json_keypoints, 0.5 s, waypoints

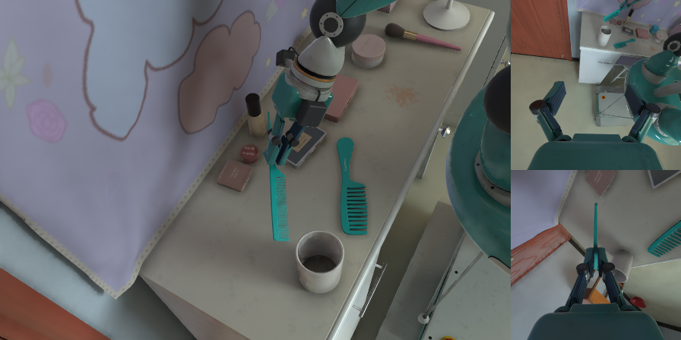R 279 -496 171, 46 -20 -86, -61 63 -47, 5. L 484 75 331, -13 -80 -58, -98 3 18, 96. Camera 628 -247 796, -41 -35 -84, -51 85 -11
{"right": {"points": [223.0, -472.2, 274.6, 286.3, -504.2, 177.0, 270.8, -488.1, 164.9]}, "left": {"points": [499.7, 171.2, 400.6, 427.2, 76.5, 341.2, 541.3, 73.0, 320.7]}}

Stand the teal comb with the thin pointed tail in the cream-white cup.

{"right": {"points": [257.8, -446.6, 321.0, 317.9, -482.6, 223.0, 300.5, -480.0, 213.4]}, "left": {"points": [499.8, 171.3, 400.5, 427.3, 76.4, 341.1, 541.4, 73.0, 320.7]}}
